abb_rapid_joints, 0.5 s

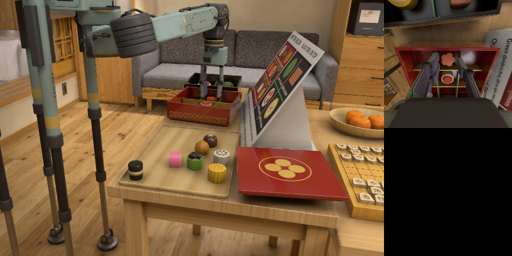R joints 57 98 -78 128 103 -94 -12, 589 51 822, 0 0 -100, 100 -10 0, 39. Torso joints 558. Base. Camera 751 -1067 1133, -18 91 -37, 98 21 2
MoveAbsJ [57.3,98.0,-78.3,128.5,103.4,-94.0,-12.0], vmax, fine, tool0;
g_MoveTo 39.3;
Set_torso [558.5];
Set_base [0.0,0.0,0.0];

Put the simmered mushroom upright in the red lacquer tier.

MoveAbsJ [65.5,97.9,-72.9,125.1,106.4,-99.1,-23.7], vmax, fine, tool0;
g_MoveTo 42.3;
